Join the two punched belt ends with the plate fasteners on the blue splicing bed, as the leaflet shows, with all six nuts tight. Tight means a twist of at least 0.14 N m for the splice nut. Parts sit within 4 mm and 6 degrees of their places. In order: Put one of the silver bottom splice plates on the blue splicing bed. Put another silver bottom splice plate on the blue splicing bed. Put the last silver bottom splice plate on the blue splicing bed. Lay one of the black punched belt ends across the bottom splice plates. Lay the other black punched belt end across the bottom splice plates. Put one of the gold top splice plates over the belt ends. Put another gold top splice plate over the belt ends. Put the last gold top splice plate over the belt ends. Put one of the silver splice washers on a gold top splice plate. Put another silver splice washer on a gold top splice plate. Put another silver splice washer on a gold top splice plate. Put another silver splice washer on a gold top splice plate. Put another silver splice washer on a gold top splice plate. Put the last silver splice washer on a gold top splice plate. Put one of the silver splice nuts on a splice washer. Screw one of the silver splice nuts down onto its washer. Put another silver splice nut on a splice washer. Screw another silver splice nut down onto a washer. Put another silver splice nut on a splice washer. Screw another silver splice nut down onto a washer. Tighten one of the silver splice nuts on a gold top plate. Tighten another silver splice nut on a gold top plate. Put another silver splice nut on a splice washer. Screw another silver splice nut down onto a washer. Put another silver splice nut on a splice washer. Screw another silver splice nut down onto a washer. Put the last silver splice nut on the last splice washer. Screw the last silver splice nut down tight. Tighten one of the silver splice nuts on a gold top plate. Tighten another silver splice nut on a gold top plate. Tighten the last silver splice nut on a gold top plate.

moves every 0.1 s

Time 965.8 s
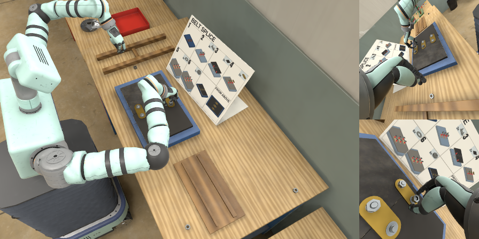C556 R490743435500600499583500556019t513518604i513561605m505536562e480702347 L431721490499600500422499563000t511453600i516467602m504463603e344689516

R500498499501448501500
R500499498501448501500
R500499499501449501500
R500498499501449501500
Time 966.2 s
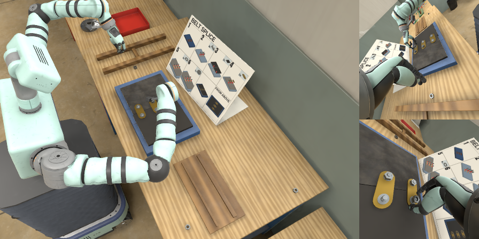C556 R491743435501600499508501600019t513518604i513561605m505536562e480709340 L431721490499600500422499563000t511453600i516467602m504463603e344689516

R500498499501448501500
R500499499500448501500
R499499499500449500500
R498499500500449500500
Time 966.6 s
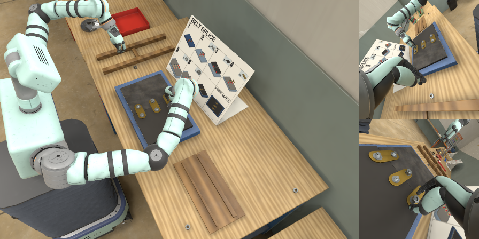C556 R491743435500600500435500576019t513518604i513561605m505536562e479712351 L431721491499600500422499563000t511453600i516467602m504463603e344689516

R498498500500450500500
R498498499500458500500
R498498498499469499500
R499498498499483499500
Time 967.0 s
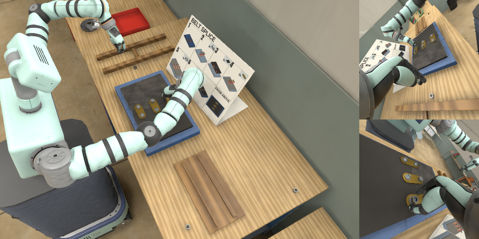C556 R491743435499600501405499530019t513518604i513561605m505536562e472707371 L431721491499600500422499563000t511453600i516467602m504463603e344689516

hold
R498498497499499499500
hold
R499499498
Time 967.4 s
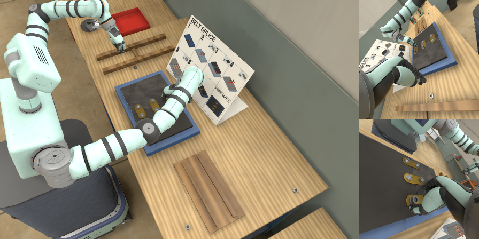C556 R491743435500600500404500528019t513518604i513561605m505536562e471706373 L431721490499600500422499563000t511453600i516467602m504463603e344689516

hold
hold
hold
hold
R498498496
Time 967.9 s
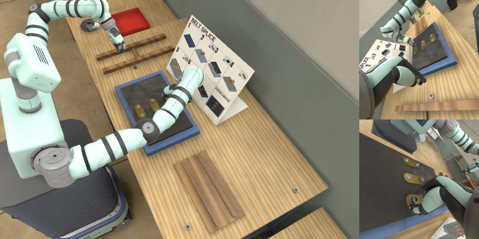C556 R491743435500600500404500528019t513518604i513561605m505536562e471706374 L431721491499600500422499563000t511453600i516467602m504463603e344689516

hold
hold
hold
Rt500504500i500495500
hold
